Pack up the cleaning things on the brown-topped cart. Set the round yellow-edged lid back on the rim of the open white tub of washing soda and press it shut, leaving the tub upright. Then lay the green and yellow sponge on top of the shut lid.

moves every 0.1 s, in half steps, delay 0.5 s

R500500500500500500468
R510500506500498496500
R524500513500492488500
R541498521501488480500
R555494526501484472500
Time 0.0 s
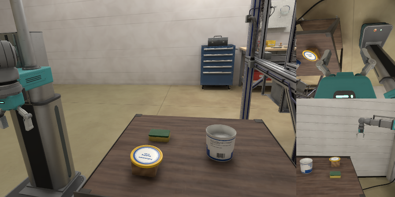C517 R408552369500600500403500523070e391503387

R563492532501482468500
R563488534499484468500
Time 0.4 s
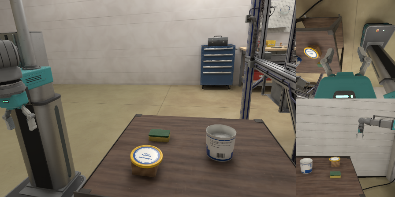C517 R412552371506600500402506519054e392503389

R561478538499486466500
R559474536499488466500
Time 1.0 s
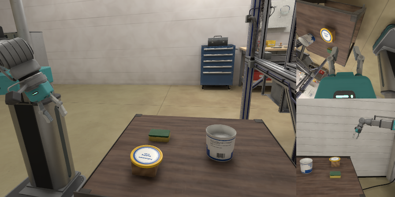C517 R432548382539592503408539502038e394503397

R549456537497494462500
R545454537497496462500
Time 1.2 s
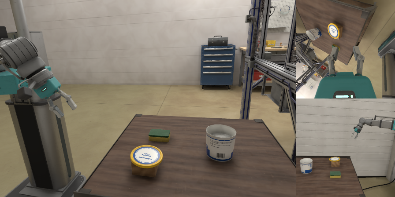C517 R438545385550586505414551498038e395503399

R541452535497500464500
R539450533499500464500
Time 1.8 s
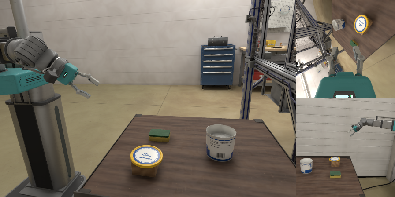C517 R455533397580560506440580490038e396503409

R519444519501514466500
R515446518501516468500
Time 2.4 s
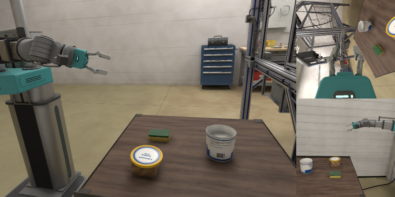C517 R465516406597525498475596492038e397503420

R496486500504512490500
hold
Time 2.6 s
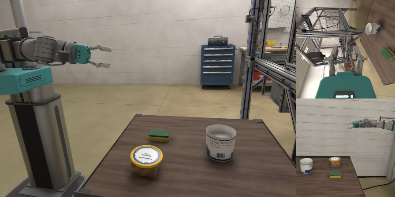C517 R466510408599514492485599494038e397503424

R500498500
hold
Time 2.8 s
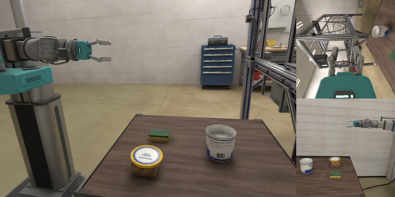C517 R467506409599505484494600497038e397503429

hold
R500502500
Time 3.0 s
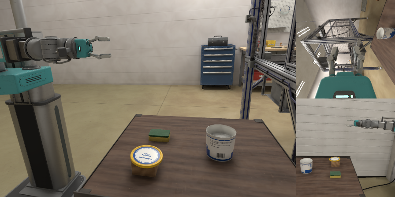C517 R466504409598501478499600500038e397503432

R500506500
R500514500e500514500
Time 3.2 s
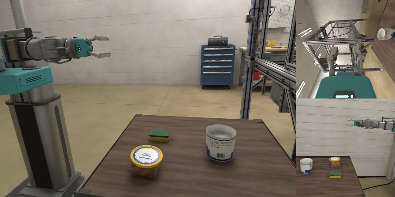C517 R466503409597500477500600500038e397503433

R500522500e500520500
R500528500e500528500
R500534500e500534500
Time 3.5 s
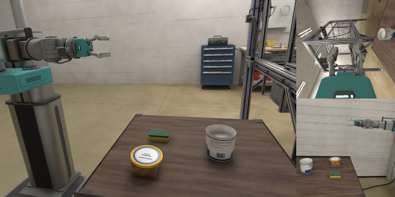C517 R466503409597500477500600500038e397503433

R500540500e500540500
R500548500e500542500
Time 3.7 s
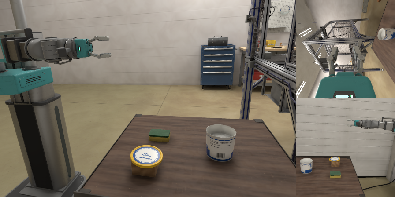C517 R466504409597499477501600500038e397504433

R500552500e500544500
R500556500e500544500
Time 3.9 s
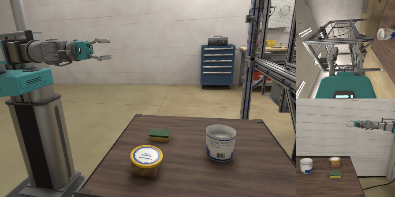C517 R466506409597499477500600500038e397506433

R500556500e500544500
R500550500e500544500
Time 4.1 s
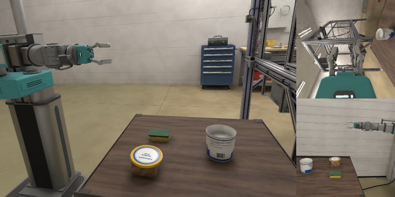C517 R466509409597499477501600500038e397510433

R500550500e500544500
R500552500e500544500
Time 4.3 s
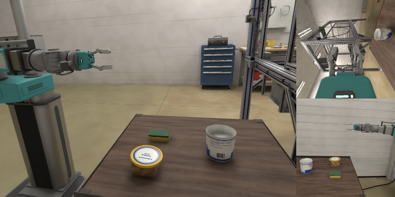C517 R466515409597500477500600500038e397515433

R500552500e500544500
R500550500e500544500
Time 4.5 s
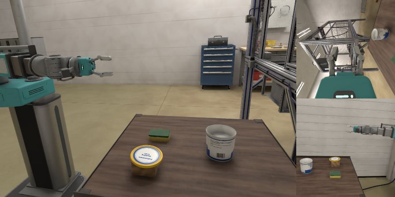C517 R466520409597501477499600500038e397520433

R500550500e500544500
R500550500e500544500
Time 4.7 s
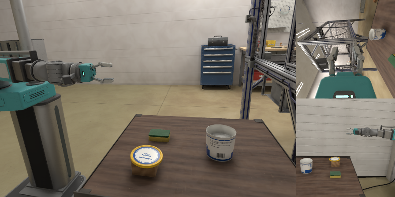C517 R466525409597501477499600500038e397525433

R500552500e500544500
R500552500e500544500
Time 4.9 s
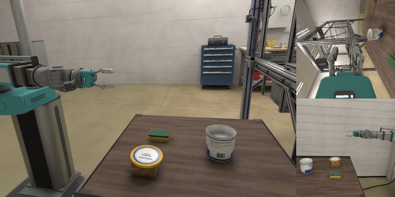C517 R466530409597501477499600500038e397530433

R500548500e500544500
R500548500e500544500
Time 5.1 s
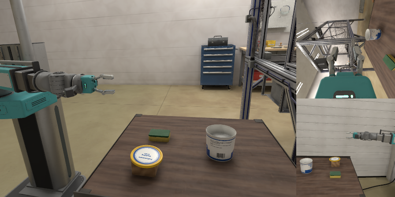C517 R466535409597501477499600500038e397535433

R498550500e500544500
R498552500e500544500
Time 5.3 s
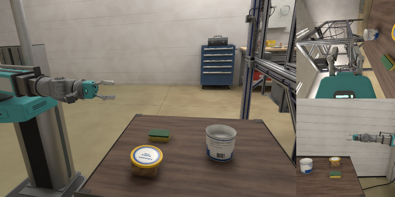C517 R466540409597501477499600500038e397540433

R500552500e500544500
R500552500e502544500
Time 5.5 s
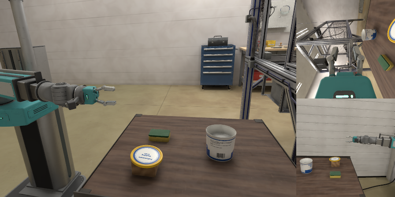C517 R466545409597502477498600500038e397545433

R500550500e500544500
R500550500e500544500
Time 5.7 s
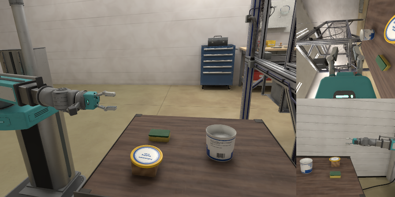C517 R466550409597501477499600500038e397550433

R500550500e500544500
R500552500e500544500
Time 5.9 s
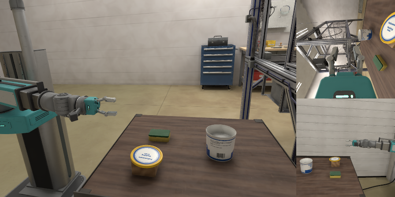C517 R466555409597501477499600500038e397555433

R500550500e500544500
R500550500e500544500
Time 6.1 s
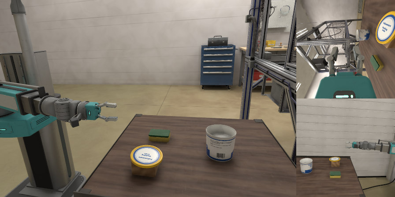C517 R466560409597502477498600500038e397560433

R500548500e500544500
R500550500e500544500
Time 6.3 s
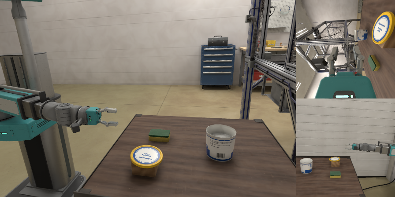C517 R466565409597501477499600500038e397565433

R500550500e500544500
R500550500e500544500
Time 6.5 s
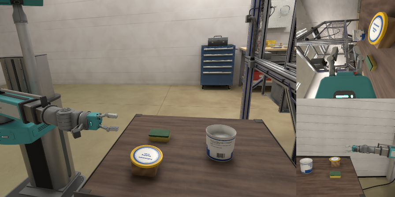C517 R466570409597502477498600500038e397570433

R500550500e500544500
R500548500e500544500
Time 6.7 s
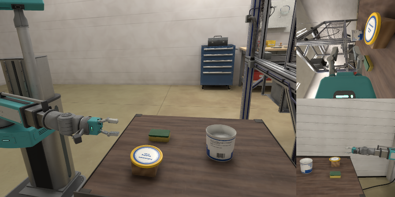C517 R466575409597501477499600500038e397575433

R500542500e500544500
R500536500e500542500
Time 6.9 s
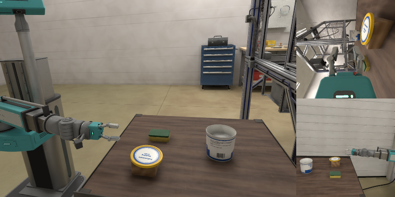C517 R466580409597501477499600500038e397580433

R500528500e500530500
R500518500
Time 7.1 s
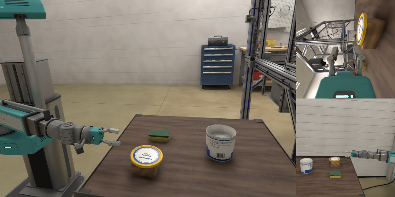C517 R466585409597501477499600500038e397585433

R500510500
hold
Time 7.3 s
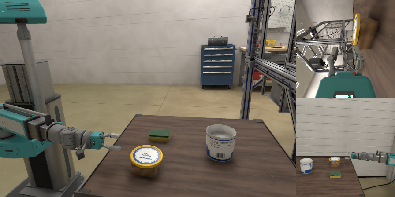C517 R466590409597501477499600500038e397590433

hold
hold
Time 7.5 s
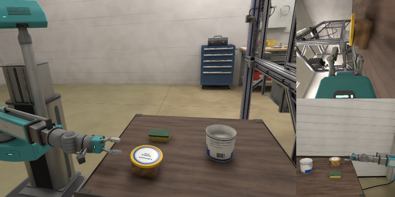C517 R466594409597500477500600500038e397595433

R514504492502500502500
R528508483502500506500
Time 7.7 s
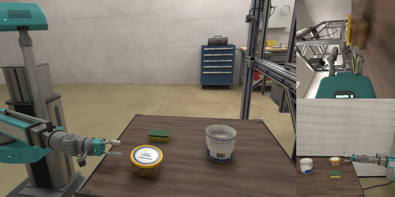C517 R466596409597499477501600500038e397597433

R535510483
R532506487500500504500
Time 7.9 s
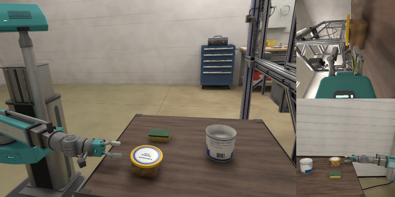C517 R466597409597499477501600500038e397597433

R528504489
R524502491
R520500493
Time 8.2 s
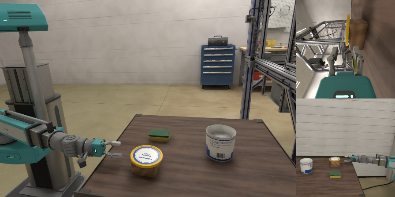C517 R467597409597500477500600500038e398597433

R514500496
R508500498
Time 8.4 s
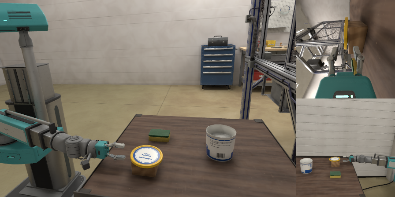C517 R471598407597502477498600501038e402597431

hold
R500500500500500500462
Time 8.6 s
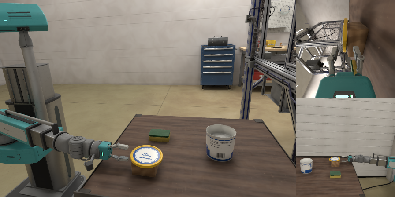C517 R474599406597503477497600501038e405597429

hold
hold
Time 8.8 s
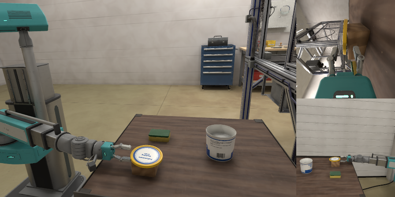C517 R476599405597503477497600501038e407597428

hold
hold
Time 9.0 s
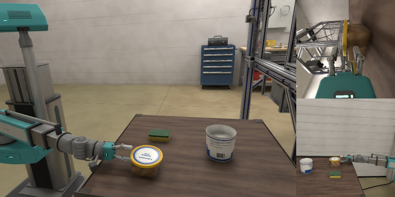C517 R477599405597503477497600501038e408597428

hold
hold
